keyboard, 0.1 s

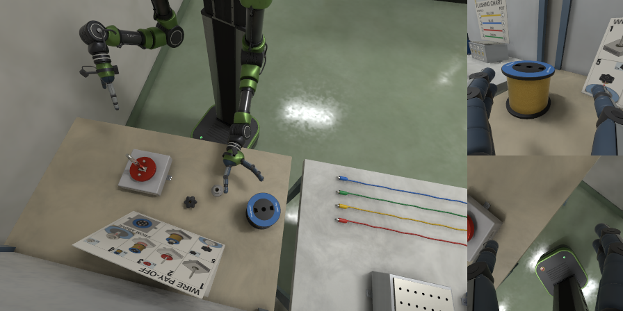R -533 770 613, -23 94 -26, -52 11 85, 126, tips 0 -75 146, 12 74 147, -12 74 147. L 28 855 246, 34 -1 -94, -94 2 -34, 126, tips 0 75 146, 12 -74 146, -12 -74 147. Base. Camera 1836, -1 92 39, 100 1 0

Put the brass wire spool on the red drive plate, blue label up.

L> d8 f3 s2 i1 q1 j1
